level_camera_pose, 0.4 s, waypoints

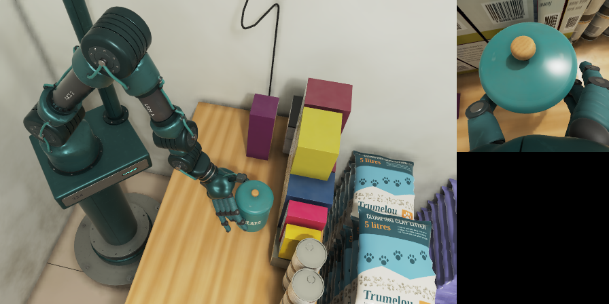R 57 1025 512, 67 70 -23, -36 4 -93, 92, tips 0 -59 145, 35 79 144, 12 53 147, -12 49 147, -35 83 143. Camera 1157, 1 83 56, 100 -1 0
R514756378567570477464504407092t500500500i500500500m500500500r500500500l500500500

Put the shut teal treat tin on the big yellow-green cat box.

R514731383567570477464504407077t500534498i500498501m500472498r500473497l500498501
